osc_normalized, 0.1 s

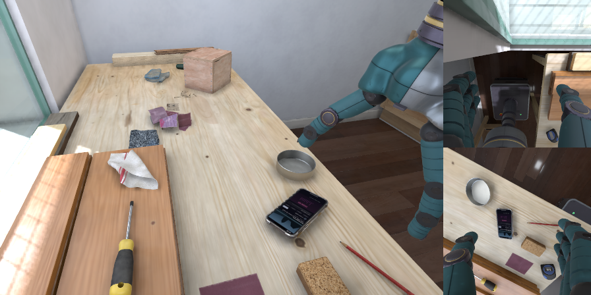R -32 -607 183, 7 -13 -99, -45 88 -14, 202, tips 0 -120 232, 37 117 235, 0 117 235, -37 117 235. L 646 -92 237, 0 0 -100, 0 -100 0, 202, tips 0 120 232, 37 -117 234, 0 -117 234, -37 -117 234. Camera 317 -334 480, -22 -79 -58, -97 26 2

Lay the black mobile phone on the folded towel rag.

done
